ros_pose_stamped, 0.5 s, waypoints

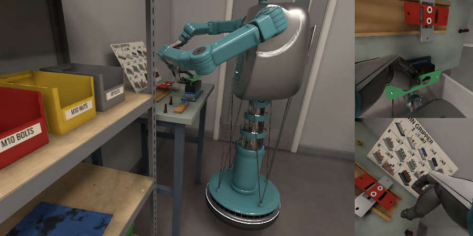R 513 -227 1011, 0 1 -100, 99 -17 0, 70, tips 15 4 124, 24 89 125, 7 89 125. L 377 -18 959, -81 -55 -18, -26 7 96, 0, tips 16 -40 124, 23 -53 125, 7 -51 125. Base. Camera 294 1220 1210, 11 -92 -37, -99 -13 3
right_pose: {position: {x: 0.5130, y: -0.2271, z: 1.0106}, orientation: {x: -0.766, y: -0.643, z: -0.002, w: 0.002}}
right_gripper: {position: 0.0696}
right_thumb: {thumb_x: 0.0147, thumb_y: 0.0045, thumb_z: 0.1244}
right_index: {index_x: 0.0236, index_y: 0.0891, index_z: 0.1254}
right_middle: {middle_x: 0.0068, middle_y: 0.0889, middle_z: 0.1252}
left_pose: {position: {x: 0.3769, y: -0.0184, z: 0.9591}, orientation: {x: 0.638, y: -0.429, z: -0.239, w: 0.593}}
left_gripper: {position: 0.0000}
left_thumb: {thumb_x: 0.0158, thumb_y: -0.0399, thumb_z: 0.1243}
left_index: {index_x: 0.0231, index_y: -0.0534, index_z: 0.1248}
left_middle: {middle_x: 0.0066, middle_y: -0.0510, middle_z: 0.1254}
base: {forward: 0.0000, left: 0.0000, turn_left: 0.000}

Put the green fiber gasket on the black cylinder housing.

right_gripper: {position: 0.0698}
right_thumb: {thumb_x: 0.0147, thumb_y: 0.0043, thumb_z: 0.1244}
right_index: {index_x: 0.0236, index_y: 0.0890, index_z: 0.1253}
right_middle: {middle_x: 0.0068, middle_y: 0.0891, middle_z: 0.1252}
left_pose: {position: {x: 0.3761, y: -0.0182, z: 0.9561}, orientation: {x: 0.639, y: -0.447, z: -0.219, w: 0.586}}
left_thumb: {thumb_x: 0.0125, thumb_y: -0.0495, thumb_z: 0.1207}
left_index: {index_x: 0.0226, index_y: -0.0494, index_z: 0.1233}
left_middle: {middle_x: 0.0057, middle_y: -0.0460, middle_z: 0.1228}
